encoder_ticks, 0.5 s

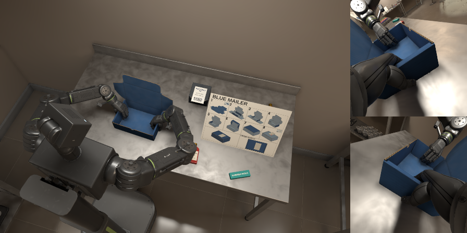R joints 56 33 -80 68 108 -64 -68, 481 -118 18, -20 -1 -98, -4 100 0, 18, tips 12 25 105, 17 54 105, 3 58 105, -11 52 102, -23 54 92. L joints 53 35 -77 73 104 -61 -63, 475 117 18, -20 -1 -98, -3 100 0, 19, tips 13 -26 105, 18 -56 105, 4 -59 105, -11 -54 102, -24 -55 92. Torso joints 782. Base. Camera -162 -494 1444, 46 19 -87, 37 -93 0
2685,2423,1136,2823,3272,1325,1271,18,12,25,105,17,54,105,3,58,105,-11,52,102,-23,54,92,2653,2448,1173,2873,3234,1349,1330,19,13,-26,105,18,-56,105,4,-59,105,-11,-54,102,-24,-55,92,782,0,0,2048

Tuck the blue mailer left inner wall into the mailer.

2685,2425,1137,2827,3271,1325,1273,4,13,31,104,17,54,105,3,58,105,-11,52,102,-23,54,92,2651,2449,1177,2877,3229,1347,1333,4,13,-30,104,18,-56,105,4,-58,105,-11,-53,102,-23,-54,92,781,0,0,2048
